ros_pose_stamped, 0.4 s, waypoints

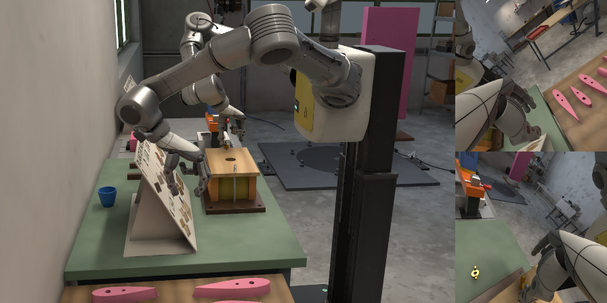R 342 -147 958, 0 0 -100, -85 -52 0, 50, tips 11 5 134, 16 97 136, 7 47 80, -11 44 71. L 526 411 1003, 0 0 -100, 100 3 0, 36, tips 14 -25 134, 25 -77 136, 7 -77 135, -11 -44 71. Base. Camera 564 1466 1448, -12 -94 -31, -99 12 1
right_pose: {position: {x: 0.3415, y: -0.1470, z: 0.9576}, orientation: {x: 0.872, y: -0.490, z: 0.000, w: 0.001}}
right_gripper: {position: 0.0504}
right_thumb: {thumb_x: 0.0112, thumb_y: 0.0054, thumb_z: 0.1342}
right_index: {index_x: 0.0160, index_y: 0.0969, index_z: 0.1356}
right_middle: {middle_x: 0.0069, middle_y: 0.0471, middle_z: 0.0800}
right_ring: {ring_x: -0.0108, ring_y: 0.0437, ring_z: 0.0708}
left_pose: {position: {x: 0.5259, y: 0.4109, z: 1.0028}, orientation: {x: -0.697, y: -0.717, z: -0.002, w: 0.000}}
left_gripper: {position: 0.0363}
left_thumb: {thumb_x: 0.0143, thumb_y: -0.0246, thumb_z: 0.1339}
left_index: {index_x: 0.0252, index_y: -0.0771, index_z: 0.1358}
left_middle: {middle_x: 0.0070, middle_y: -0.0771, middle_z: 0.1353}
left_ring: {ring_x: -0.0108, ring_y: -0.0436, ring_z: 0.0714}
base: {forward: 0.0000, left: 0.0000, turn_left: 0.000}

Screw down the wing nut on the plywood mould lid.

right_pose: {position: {x: 0.3241, y: -0.1730, z: 0.9576}, orientation: {x: 0.872, y: -0.490, z: -0.001, w: 0.006}}
right_gripper: {position: 0.0501}
right_thumb: {thumb_x: 0.0110, thumb_y: 0.0055, thumb_z: 0.1342}
right_index: {index_x: 0.0160, index_y: 0.0972, index_z: 0.1355}
right_middle: {middle_x: 0.0069, middle_y: 0.0466, middle_z: 0.0798}
right_ring: {ring_x: -0.0110, ring_y: 0.0439, ring_z: 0.0706}
left_pose: {position: {x: 0.5255, y: 0.4106, z: 1.0022}, orientation: {x: -0.697, y: -0.717, z: -0.002, w: 0.001}}
left_gripper: {position: 0.0370}
left_thumb: {thumb_x: 0.0142, thumb_y: -0.0237, thumb_z: 0.1339}
left_index: {index_x: 0.0252, index_y: -0.0764, index_z: 0.1358}
left_middle: {middle_x: 0.0070, middle_y: -0.0772, middle_z: 0.1353}
left_ring: {ring_x: -0.0108, ring_y: -0.0438, ring_z: 0.0710}
base: {forward: 0.0004, left: -0.0001, turn_left: 0.000}
